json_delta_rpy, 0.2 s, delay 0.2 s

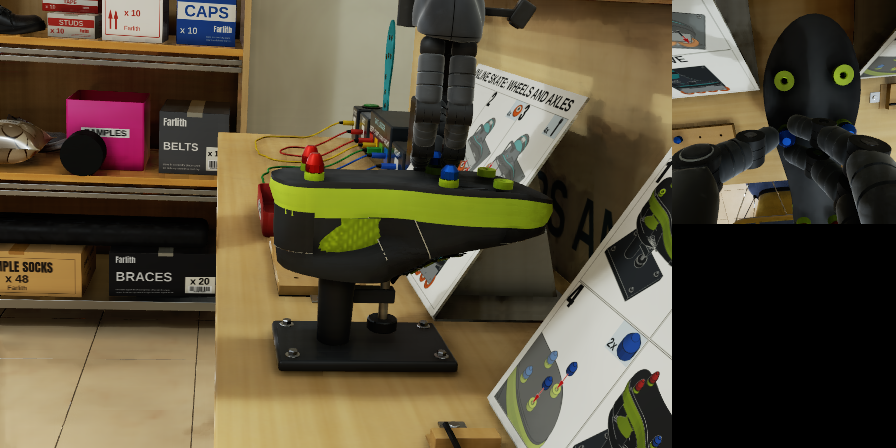R 697 -108 209, 0 0 -100, -16 -99 0, 5, tips 0 -16 176, 15 12 177, -15 11 177. Base. Camera 473 -968 359, 14 96 -26, 99 -13 7

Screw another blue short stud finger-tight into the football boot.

{"arm": {"position": {"x": 0.7, "y": -0.6, "z": -0.8}, "rotation": {"roll": 0.0, "pitch": 0.1, "yaw": -21.2}, "grip": 0.00, "middle": {"middle_x": 0.0, "middle_y": -1.0, "middle_z": 0.3}}}
